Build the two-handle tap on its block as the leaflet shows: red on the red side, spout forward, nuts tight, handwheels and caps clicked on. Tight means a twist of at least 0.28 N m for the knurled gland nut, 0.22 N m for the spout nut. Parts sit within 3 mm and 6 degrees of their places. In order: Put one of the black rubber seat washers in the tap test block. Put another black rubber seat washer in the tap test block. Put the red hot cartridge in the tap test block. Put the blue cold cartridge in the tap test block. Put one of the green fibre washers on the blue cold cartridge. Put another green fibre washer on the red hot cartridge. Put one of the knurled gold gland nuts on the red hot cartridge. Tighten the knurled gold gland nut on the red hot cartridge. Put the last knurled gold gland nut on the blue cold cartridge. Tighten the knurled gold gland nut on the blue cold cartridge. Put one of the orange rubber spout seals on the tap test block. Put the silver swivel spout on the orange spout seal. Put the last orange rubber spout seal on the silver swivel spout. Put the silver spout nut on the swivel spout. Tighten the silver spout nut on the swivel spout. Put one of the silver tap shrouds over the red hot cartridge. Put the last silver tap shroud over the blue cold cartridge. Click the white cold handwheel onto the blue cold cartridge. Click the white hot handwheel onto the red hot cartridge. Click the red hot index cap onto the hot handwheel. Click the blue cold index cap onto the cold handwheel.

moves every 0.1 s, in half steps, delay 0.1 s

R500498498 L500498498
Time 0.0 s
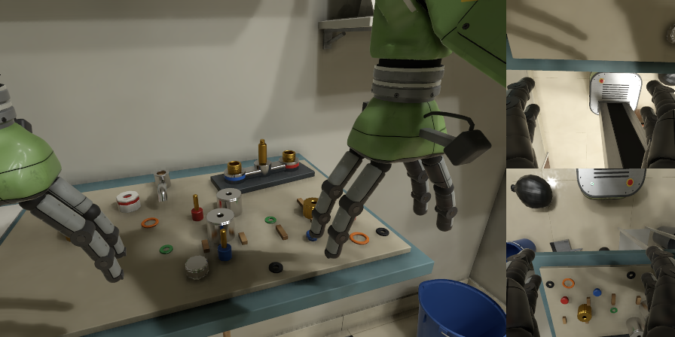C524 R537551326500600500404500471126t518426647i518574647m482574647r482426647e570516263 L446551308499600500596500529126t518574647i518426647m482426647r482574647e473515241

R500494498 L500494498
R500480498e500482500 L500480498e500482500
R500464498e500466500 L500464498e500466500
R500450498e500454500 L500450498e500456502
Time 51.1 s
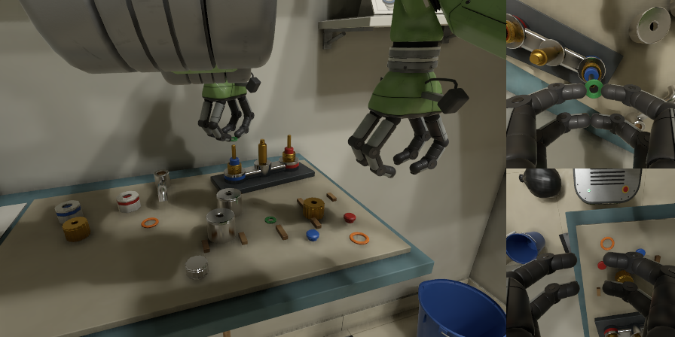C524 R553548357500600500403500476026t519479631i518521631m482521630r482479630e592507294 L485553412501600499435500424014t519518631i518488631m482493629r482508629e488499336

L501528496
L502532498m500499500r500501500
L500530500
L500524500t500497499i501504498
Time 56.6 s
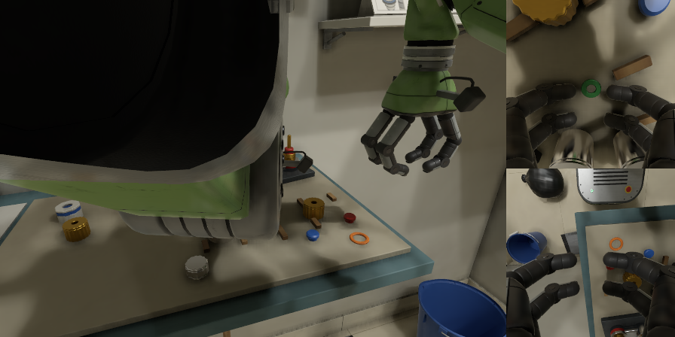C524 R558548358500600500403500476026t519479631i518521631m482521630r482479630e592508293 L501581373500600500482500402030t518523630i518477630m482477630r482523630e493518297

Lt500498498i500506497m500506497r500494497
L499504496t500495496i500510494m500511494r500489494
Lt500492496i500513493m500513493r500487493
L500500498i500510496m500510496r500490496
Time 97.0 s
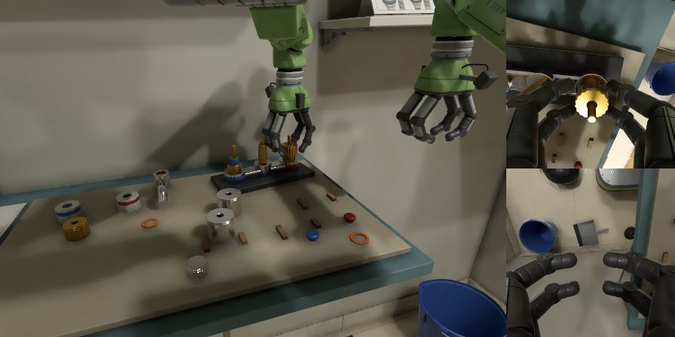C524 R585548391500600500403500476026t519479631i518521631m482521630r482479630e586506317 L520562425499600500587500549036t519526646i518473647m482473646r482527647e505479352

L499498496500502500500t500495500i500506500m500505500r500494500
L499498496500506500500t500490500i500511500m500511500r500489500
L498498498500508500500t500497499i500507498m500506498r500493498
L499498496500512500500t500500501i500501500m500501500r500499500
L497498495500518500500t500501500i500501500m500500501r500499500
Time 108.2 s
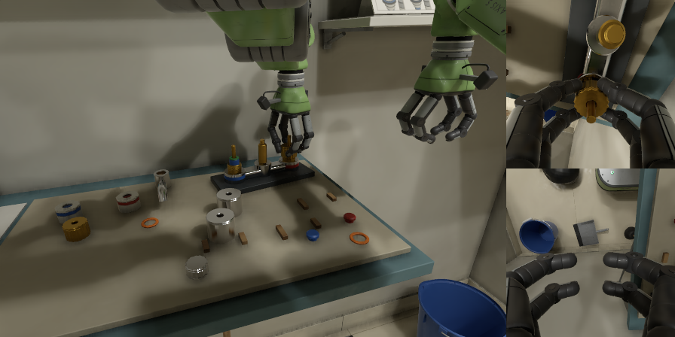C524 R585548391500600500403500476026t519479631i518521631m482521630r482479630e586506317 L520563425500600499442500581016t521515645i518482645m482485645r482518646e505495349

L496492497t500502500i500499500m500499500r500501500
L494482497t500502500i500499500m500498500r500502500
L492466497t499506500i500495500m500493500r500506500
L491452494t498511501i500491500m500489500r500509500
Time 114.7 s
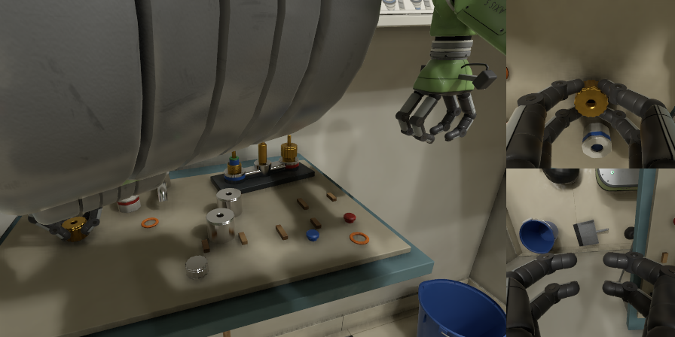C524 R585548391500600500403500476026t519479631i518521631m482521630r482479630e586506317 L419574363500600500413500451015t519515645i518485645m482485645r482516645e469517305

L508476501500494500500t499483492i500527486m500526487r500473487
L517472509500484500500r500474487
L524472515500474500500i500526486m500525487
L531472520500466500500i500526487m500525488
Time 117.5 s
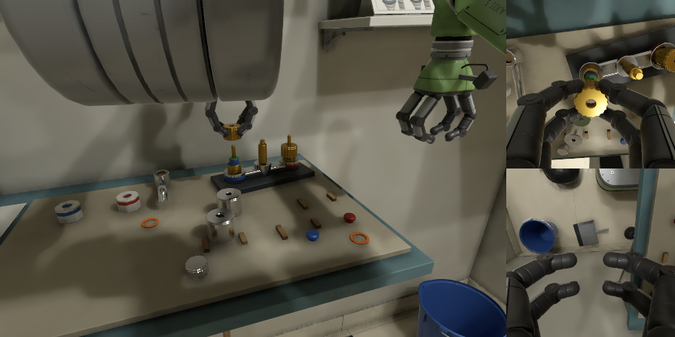C524 R585548391500600500403500476026t519479631i518521631m482521630r482479630e586506317 L488546410499600500599501516015t519515645i518485646m482485645r482516645e490481333

hold
L498498498502500500500
hold
Li501524488m501523489r501476488
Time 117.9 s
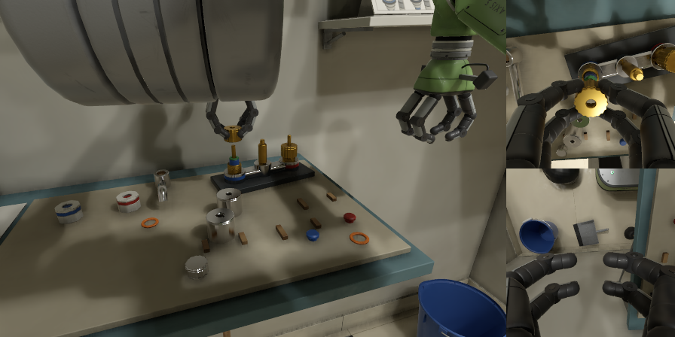C524 R585548391500600500403500476026t519479631i518521631m482521630r482479630e586506317 L488546410500600500599500517015t519515645i518485646m482485645r482516645e490482332

Li501524488m501523489r501476488
Li501524488m501523489r501476488
L499498496i501524488m501523489r501476488
Li501524488m501523489r501476488
Lt498485493i501524488m501523489r501476488
L498498498i501524488m501523489r501476488
Li501525488m502523489r502476488
Lt499484493i502525488m502524489r502475488
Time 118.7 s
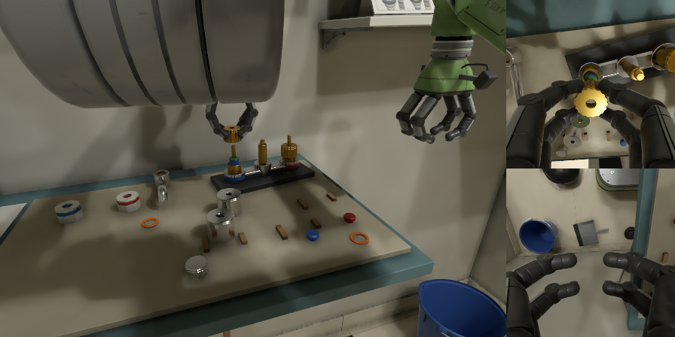C524 R585548391500600500403500476026t519479631i518521631m482521630r482479630e586506317 L488546410499600501599500517015t519516645i518485646m482485645r482516645e490482332

L500500498500498500500i502525487m502524488r502475487
L500504498500492500500i502525487m502524488r502475487
L500510498500486500500i502525487m502524489r502475488
L500516500500484500500i502525487m502524489r502475488
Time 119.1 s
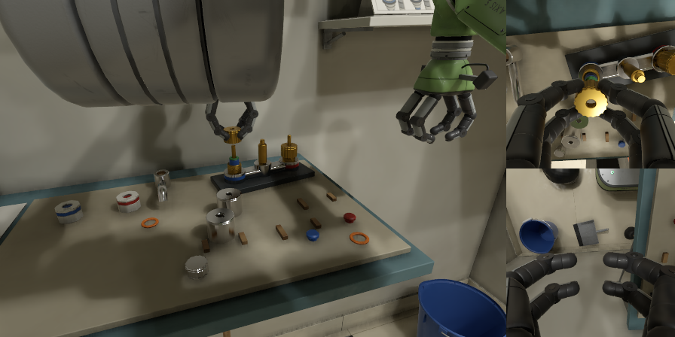C524 R585548391500600500403500476026t519479631i518521631m482521630r482479630e586506317 L488547410499600500598500520015t519516645i518485646m482485645r482516645e490482332

L500524500500486500500i502525487m502524489r502475488
L500530498500486500500i502525488m502524489r502475488
L500534498502486500500i502525488m502523489r502475488
L498536498502486500500i502525487m502523489r502475488
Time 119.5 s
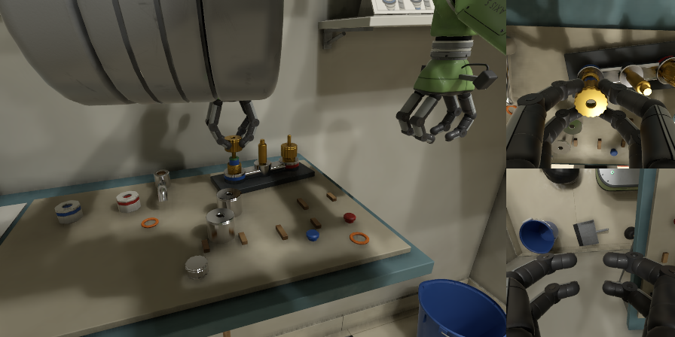C524 R585548391500600500403500476026t519479631i518521631m482521630r482479630e586506317 L488553410499600500595501531015t519516645i518485646m482485645r482516645e490484333

L498534498500486500500i502525487m502523489r502475488
L500526498500484500500i502525488m502523489r502475488
L501518496502488500500i502525488m502523489r502475488
L501512496i502525487m502523489r502475488
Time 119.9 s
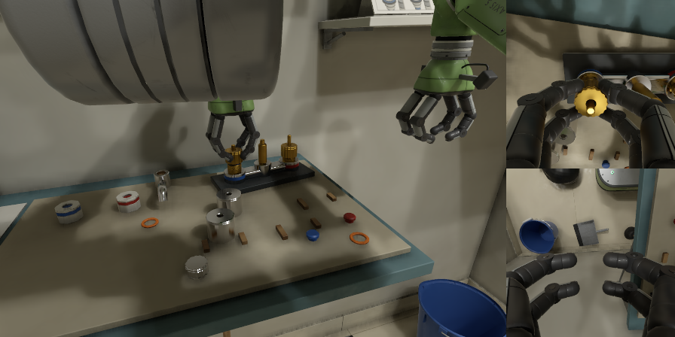C524 R585548391500600500403500476026t519479631i518521631m482521630r482479630e586506317 L488560410499600500591501541015t519516645i518485646m482485645r482516645e490487334

L500506498i502525487m502523489r502475488
Li502525487m502523489r502475488
Li502525487m502523489r502475488
Li502525487m502523489r502475488
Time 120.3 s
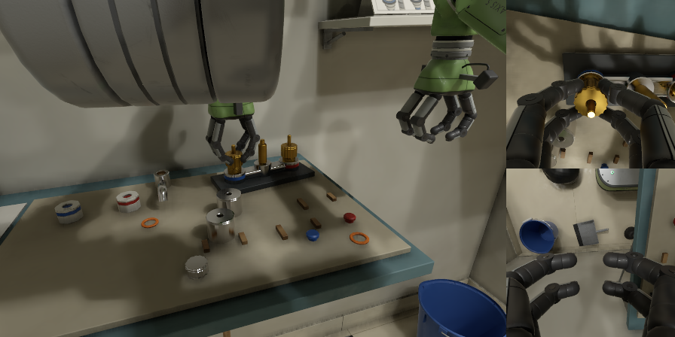C524 R585548391500600500403500476026t519479631i518521631m482521630r482479630e586506317 L488561410499600501591501542015t519515645i518485645m482485645r482516645e490488333

Li502525487m502524489r502475488
L500500500500512500500i502524488m502523489r502476488
L498500498500532500500t498485493i502524488m502522489r502476488
L498500498500560500500i502523488m502522490r502477489
L500500498500590500500i502523488m502522490r502477489
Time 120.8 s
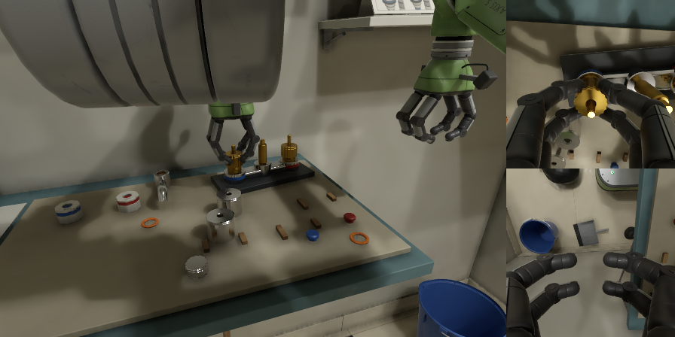C524 R585548391500600500403500476026t519479631i518521631m482521630r482479630e586506317 L488561410499600501596501527015t519516645i518485645m482485645r482516645e490488333

L500500498500608500500i502523489m502521490r502477489
L500500498500614500500i502523489m502521490r502477489
L500500498500614500500i502523489m502521490r502477489
L501500496500614500500i502523489m502521490r502477489
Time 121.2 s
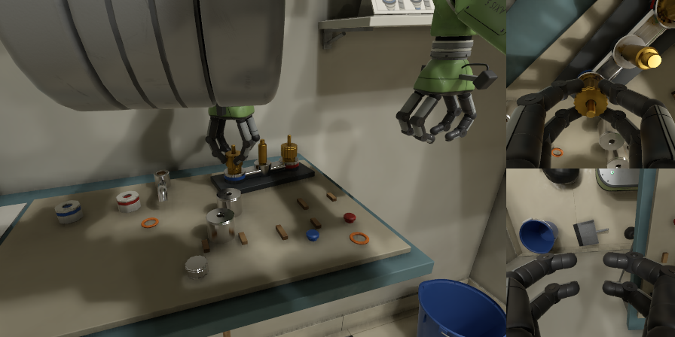C524 R585548391500600500403500476026t519479631i518521631m482521630r482479630e586506317 L488561410500600501587501451015t519516645i518485645m482485645r482516645e490491333

L501500496500614500500i502523489m502521490r502477489
L499502496500614500500t499486494i502523489m502522490r502478490
L499502496500614500500i502523489m502522490r502478490
L499502496498614500500i502523489m502521490r502478490
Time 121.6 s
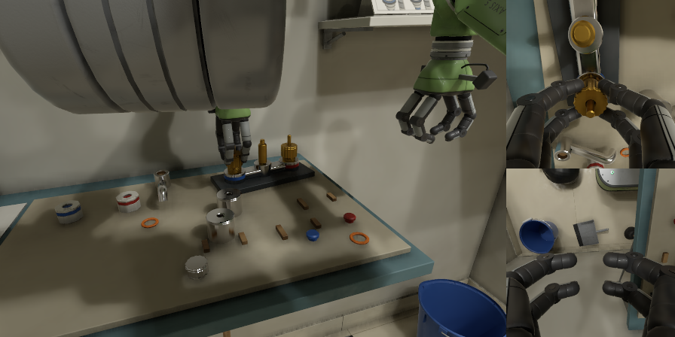C524 R585548391500600500403500476026t519479631i518521631m482521630r482479630e586506317 L488561410500600501522501402015t519515645i518484645m482485645r482516645e490494332

L499502496498614500500i502523489m502521490r502478490
L499502496500614500500i502523489m502521490r502478490
L499502496500614500500i502523490m502521491r502478490
L497502495500614500500i502523490m502521491r502478490
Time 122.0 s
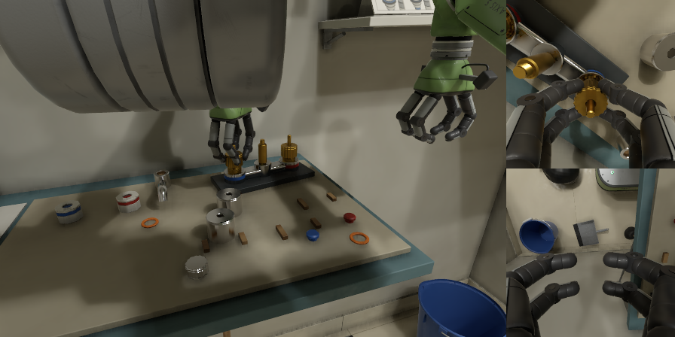C524 R585548391500600500403500476026t519479631i518521631m482521630r482479630e586506317 L487561410501600500442501419015t519515645i518484645m482485645r482516645e490497332

L496502497500614500500i502523490m502521491r502478490
L498502498500614500500i502523489m502521491r502478490
L498502498500614502500i502523489m502521490r502478490
L498502498500614500500i502523489m502521490r502478490
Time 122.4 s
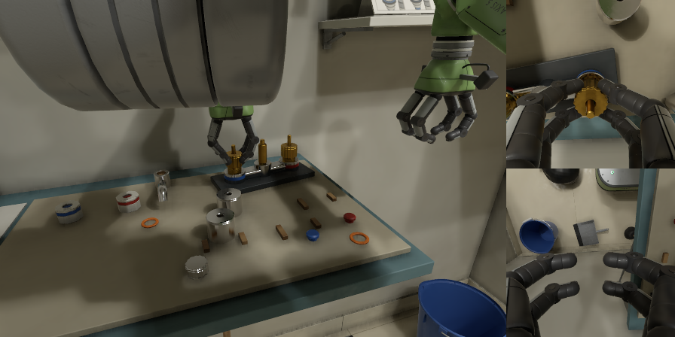C524 R585548391500600500403500476026t519479631i518521631m482521630r482479630e586506317 L487561410501600500401501489015t519515645i518484645m482485645r482516645e489500333

L498502498500614500500i502523489m502521490r502478490
L498502498500614500500i502523489m502521491r502478490
L498502498500614500500i502523489m502521491r502478490
L498502498500614500500i502523489m502521491r502478490
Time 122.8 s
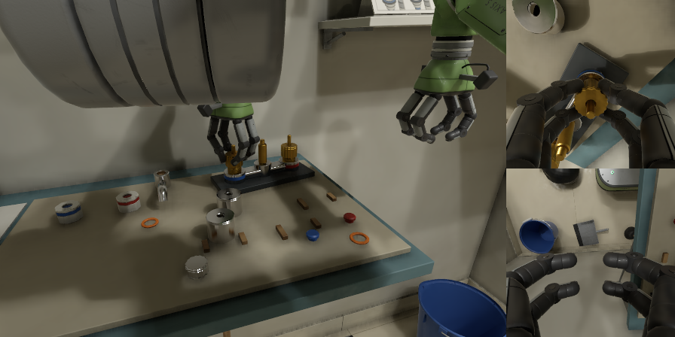C524 R585548391500600500403500476026t519479631i518521631m482521630r482479630e586506317 L487562410500600499426501567015t519515645i518484645m482485645r482516645e489503333

L498502500500614500500t498486494i502523489m502521491r502478490
L500502500500614500500i502523489m502521491r502478490
L498502500502604500500i502523489m502521490r502478490
L498502500502586500500i502523489m503521490r502478490
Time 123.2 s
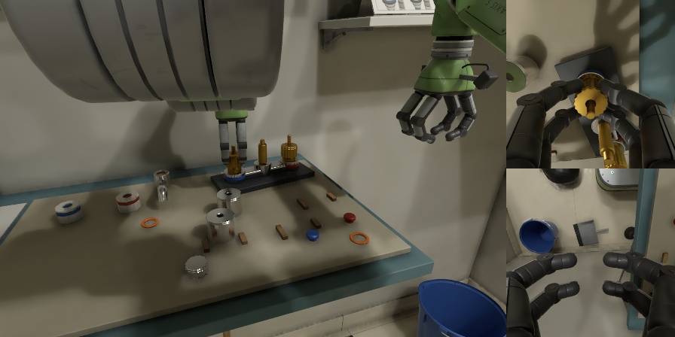C524 R585548391500600500403500476026t519479631i518521631m482521630r482479630e586506317 L487562410499600499499501600015t519515645i518484645m482484645r482516645e490506333

L498502498500558500500i502523489m503521490r502478490
L498502500500526500500i502523489m503521491r503478490
Li502523489m503521491r503478490
Li503523489m503521491r503478490
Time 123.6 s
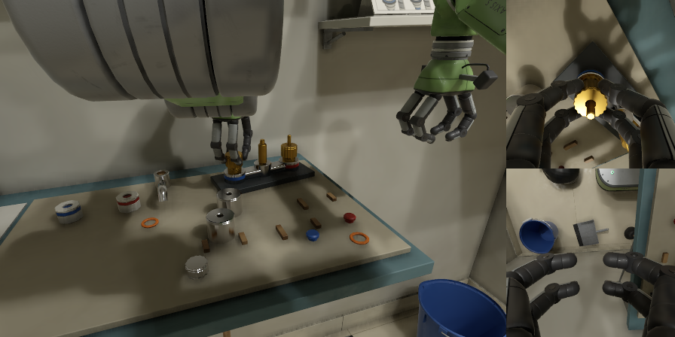C524 R585548391500600500403500476026t519479631i518521631m482521630r482479630e586506317 L488562410499600500534500594015t519515645i518484645m482484645r482516645e490507333

Li503523489m503521491r503478490
Lt499493497i501512495m501511496r501488495
L500502500500496500500t500501500i500501500m500501500r500499500
L500502498500490500500i500499500m500499500r500501500
L500502498500484500500t500502500i500499500m500499500r500502500
L498502498500470500500t500502500i500499500m500499500r500502500
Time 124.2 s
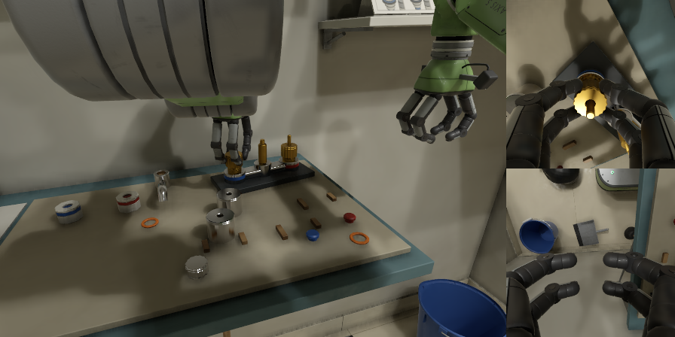C524 R585548391500600500403500476026t519479631i518521631m482521630r482479630e586506317 L488562410499600500531500595018t519517645i518483646m482483646r482517646e490507333

L498502498500450500500t500502500i500498500m500498500r500502500
L499500496500426500500t499507500i500492500m500493500r500507500
L499498496500404500500t499509501i500491501m500492501r500509501
L498498498500390500500t500505501
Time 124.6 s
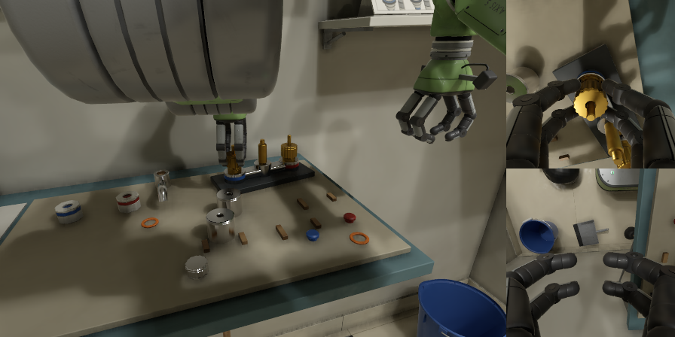C524 R585548391500600500403500476026t519479631i518521631m482521630r482479630e586506317 L487562410499600499497501600026t519521645i518479646m482479646r482521646e490506333

L498498498500386500500i500498501m500498501r500503501
L500498498500386500500
L500498498500386500500i500501500r500499500
L500498498500386500500
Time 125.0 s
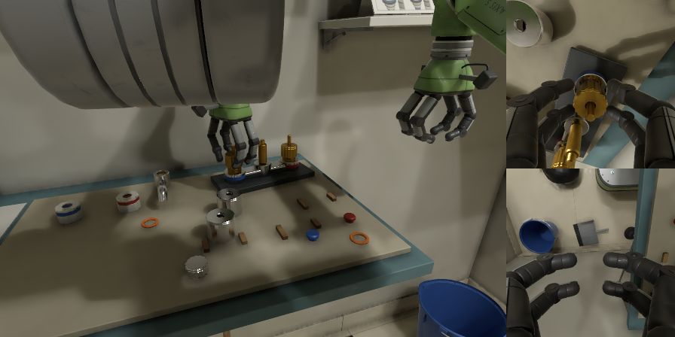C524 R585548391500600500403500476026t519479631i518521631m482521630r482479630e586506317 L487562410500600499425501566037t519526646i518473647m482473647r482527647e489503333

L501498496500386500500
L501498496500386500500
L500498498500386500500
L498496500500386500500
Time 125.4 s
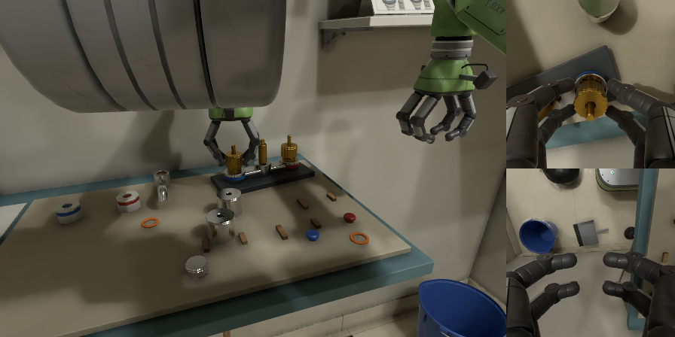C524 R585548391500600500403500476026t519479631i518521631m482521630r482479630e586506317 L487562410501600499401500487037t519526646i518474647m482474647r482527647e490499332

L500498500500386500500e499488504
L500498498500386500500
L501498496500388500500
L499498496500388500500e500490500
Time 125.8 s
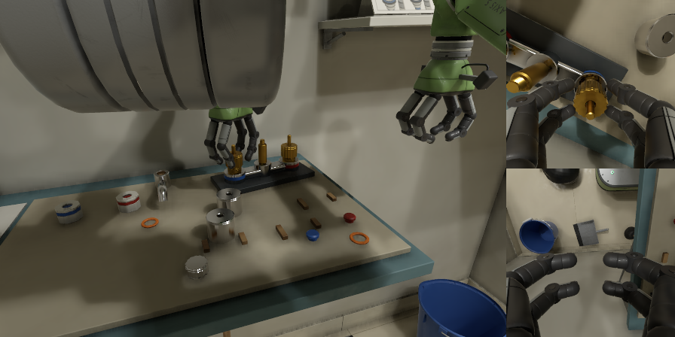C524 R585548391500600500403500476026t519479631i518521631m482521630r482479630e586506317 L487562410501600500444500417037t519526646i518474647m482474647r482527647e490496333

L500500498500386500500e500498502
L500498500500386500500
L500496500500386500500
L498498498500386500500
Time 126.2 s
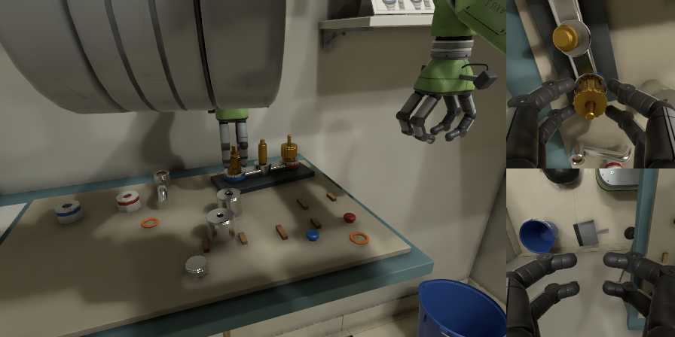C524 R585548391500600500403500476026t519479631i518521631m482521630r482479630e586506317 L488562410501600500523500403037t519526646i518474647m482474647r482527647e490494333

L498498498502386500500
L499498496500386502500
L501498496500386500500
L498498498500386500500
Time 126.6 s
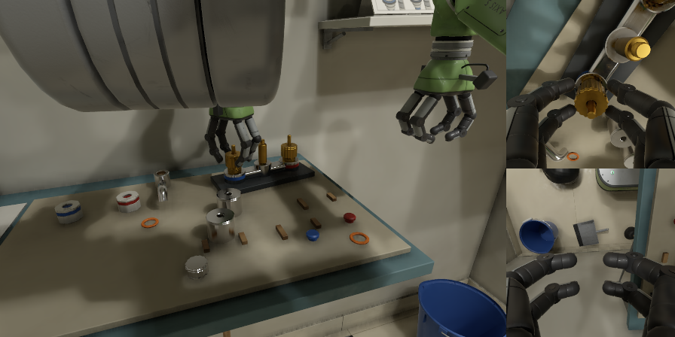C524 R585548391500600500403500476026t519479631i518521631m482521630r482479630e586506317 L488562410500600500588500453037t519526646i518474647m482474647r482527647e490490333

L498498498500386500500
L500498498502396500500
L500500498500414500500
L500498498500444500500
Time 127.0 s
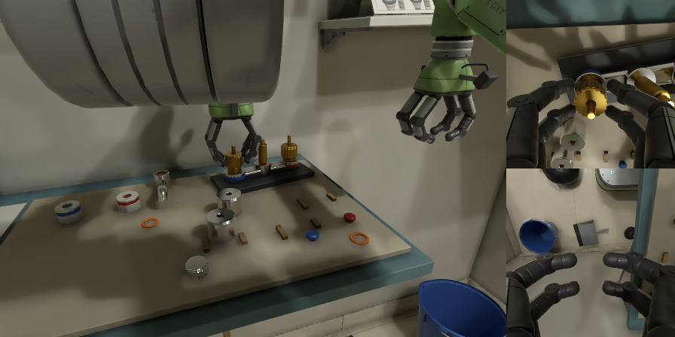C524 R585548391500600500403500476026t519479631i518521631m482521630r482479630e586506317 L488562410500600500595500532037t519526646i518474647m482474647r482527647e489487333

L498498498500474500500
hold
hold
hold
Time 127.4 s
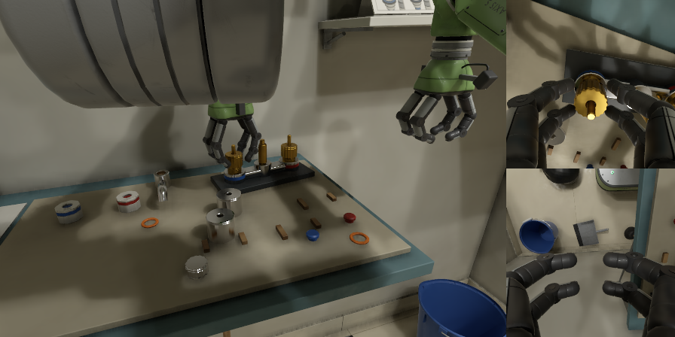C524 R585548391500600500403500476026t519479631i518521631m482521630r482479630e586506317 L488562410500600500583500555037t519526646i518474647m482474647r482527647e489487333

L500498498500504500500t500495500i500506500m500506500r500494500
L501498496500506500500t500490500r500489500
L501498496500508500500t500495500i500506500m500506500r500495500
L500498498500510500500t500495500i500506500m500506500r500495500
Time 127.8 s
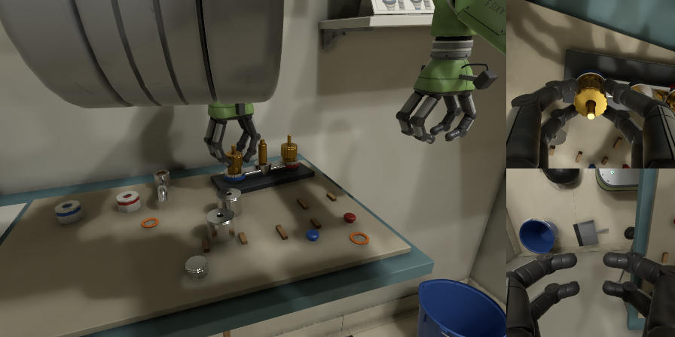C524 R585548391500600500403500476026t519479631i518521631m482521630r482479630e586506317 L488562410500600500585500553025t519519647i518478647m482478647r482520647e489487333

L498498498500516500500t500497499i500504498m500505498r500495498
L498500498500526500500t500493498i500511496m500511496r500488496
L499500496502544500500t499489496i500517493m500517493r500481493
L499498496502564500500t499488495i500518493m500518493r500480492
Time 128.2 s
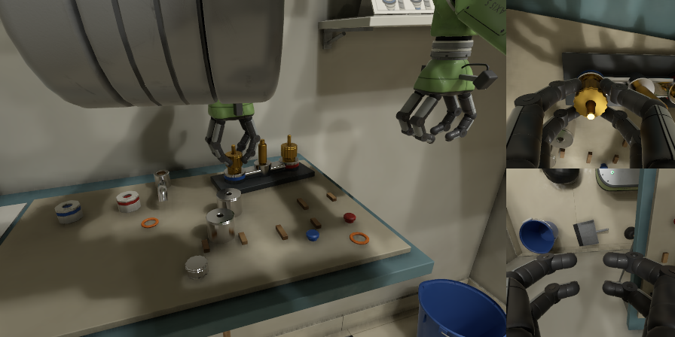C524 R585548391500600500403500476026t519479631i518521631m482521630r482479630e586506317 L488562410500600500592500539019t519517646i518483646m482482646r482518646e489488334

L499498496500586500500t499488495
L499498496500604500500t499486494i500519492m500520491r500479491
L499498496500612500500t499485493i500521490m500522489r500477489
L498498498500612500500t499484493i500522490m500523489r500476489
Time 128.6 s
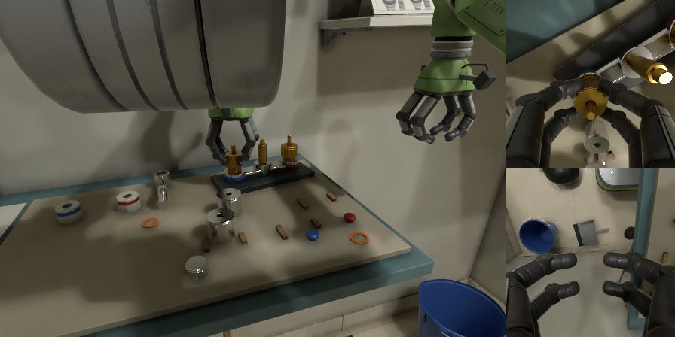C524 R585548391500600500403500476026t519479631i518521631m482521630r482479630e586506317 L488562410500600501596500474017t519516646i518483646m482483646r482516646e490491333

L498498498500612500500
L498498498500612500500
L498498498500612500500
L498498498500612500500
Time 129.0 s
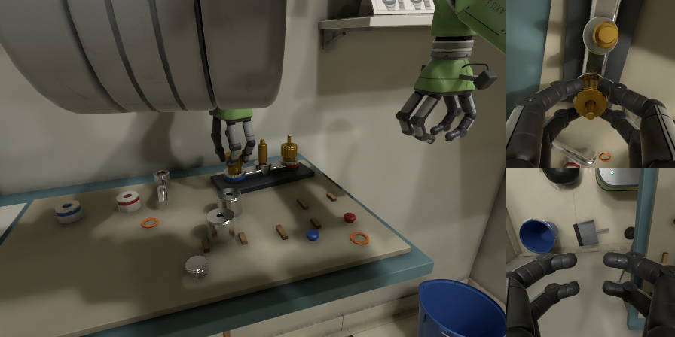C524 R585548391500600500403500476026t519479631i518521631m482521630r482479630e586506317 L488562410500600500546500411016t520516645i518484645m482484646r482516646e490494333

L498498498500612500500
L498500498500612500500
L498500498500612500500
L498500498500614500500
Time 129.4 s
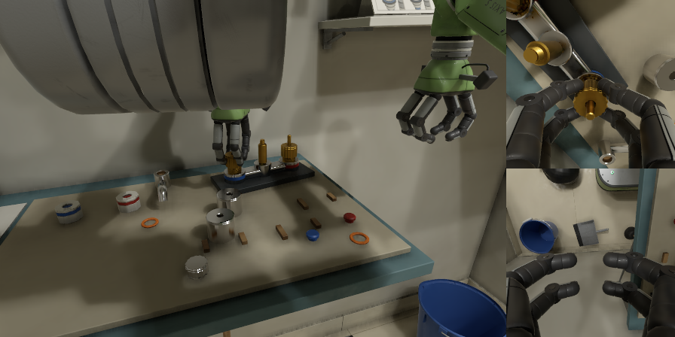C524 R585548391500600500403500476026t519479631i518521631m482521630r482479630e586506317 L487562410501600500466500406016t520515645i518484645m482483646r482516646e490497333

L498500498500614500500
L498500498500612500500
L498500498500612500500
L498500498500612500500
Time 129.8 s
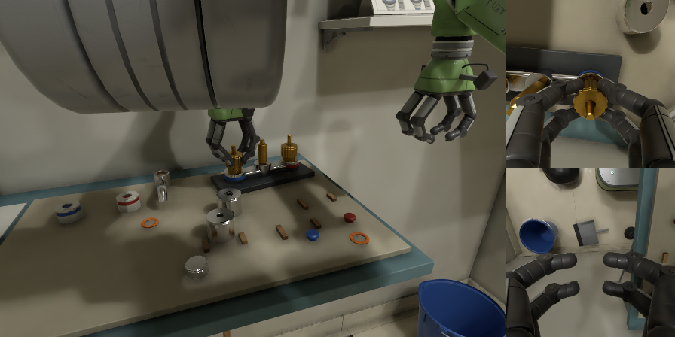C524 R585548391500600500403500476026t519479631i518521631m482521630r482479630e586506317 L487562410500600500407500462016t520515645i518484645m482483646r482516646e490500333

L500500498500612500500
L500500498500612500500
L501498496500612500500
L501498496500612500500
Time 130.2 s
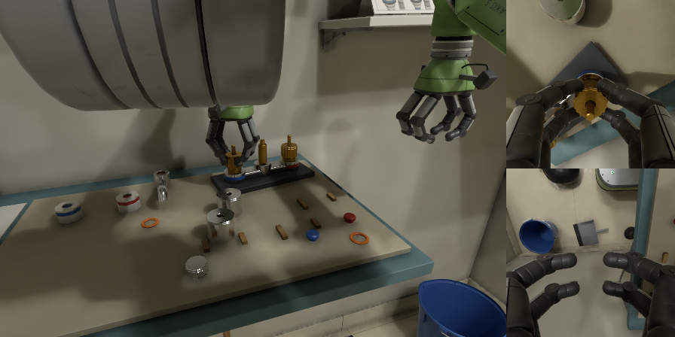C524 R585548391500600500403500476026t519479631i518521631m482521630r482479630e586506317 L487562410500600499409500542016t520515645i518484645m482483646r482516646e490503333

L501500496500612500500
L501500496500614500500
L499500496500614500500
L499500496500610500500
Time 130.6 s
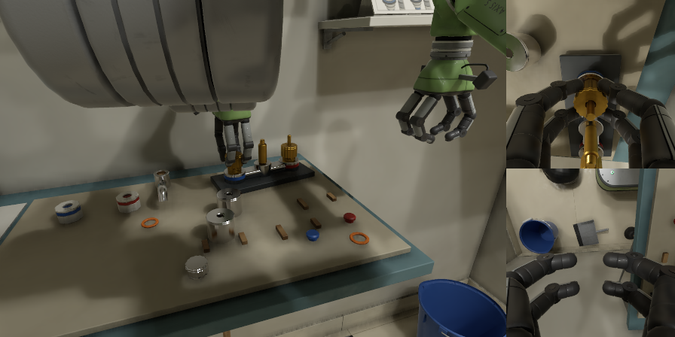C524 R585548391500600500403500476026t519479631i518521631m482521630r482479630e586506317 L487562410499600499470500596016t520515645i518484645m482484645r482516646e490505333

L499500496500592500500
L499498496500572500500
L499498496500542500500
Li501521491m501522490r501476489
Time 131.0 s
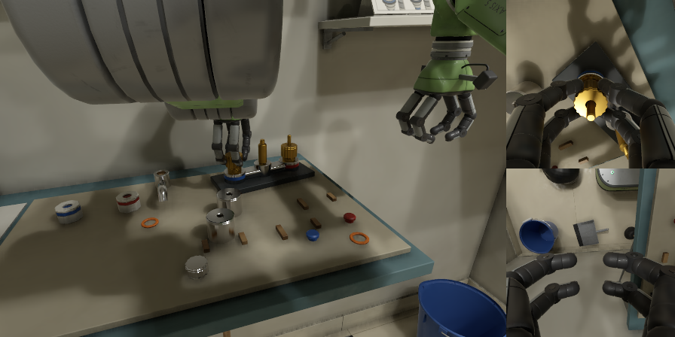C524 R585548391500600500403500476026t519479631i518521631m482521630r482479630e586506317 L488562410499600500532500595015t520515645i518484645m482484645r482516646e490508333

hold
hold
L499498496500496500500t499492497i501511496m501512496r501487495
L498500498500494500500t500499500i500501500m500501500r500499500
L498500498500488500500t500501500i500499500m500499500r500501500
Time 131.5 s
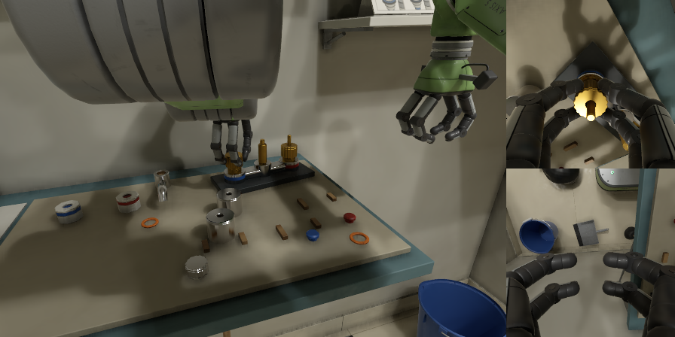C524 R585548391500600500403500476026t519479631i518521631m482521630r482479630e586506317 L488562410499600500533500594016t520516646i518484645m482483646r482516646e490508333

L498500498500480500500t500501500i500499500m500499500r500501500
L498502498500460500500t500502500i500498500m500498500r500501500
L498500498500440500500t500502500i500497500m500498500r500502500
L498500498500414500500t499508500i500492500m500493500r500508500
